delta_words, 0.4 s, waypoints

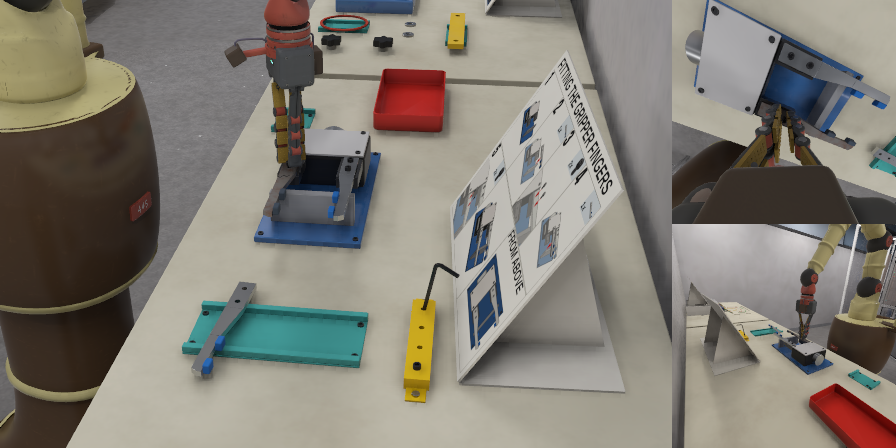R -73 600 1253, 0 100 0, 31 0 -95, 8. Base. Camera 691, -1 50 86, 100 1 0

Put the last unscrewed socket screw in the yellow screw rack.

R left 2 down 1 away 2 ccw 34 close 1 B500500500
